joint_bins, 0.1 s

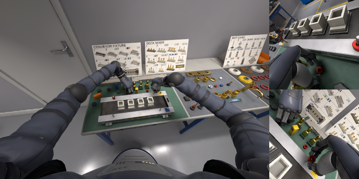R joints 47 43 -53 113 42 -73 33, 539 -145 107, 2 -1 -100, 92 39 2, 14, tips 15 30 124, 24 59 125, 6 60 125, -10 42 56, -22 42 51. L joints 67 11 -69 42 100 -89 -100, 577 60 36, 0 0 -100, 60 80 0, 32, tips 15 -23 124, 24 -71 125, 6 -71 125, -10 -40 66, -21 -39 60. Torso joints 699. Base. Head 0 50. Camera 127 0 603, 64 0 -77, 0 -100 0

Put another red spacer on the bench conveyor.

126 127 127 127 126 130 128 1 128 128 128 128 128 128 128 128 128 128 128 128 128 128 128 128 128 128 128 128 128 128 87 128 128 128 128 128 128 128 128 128 128 128 128 128 128 128 128 128 128 128 128 128
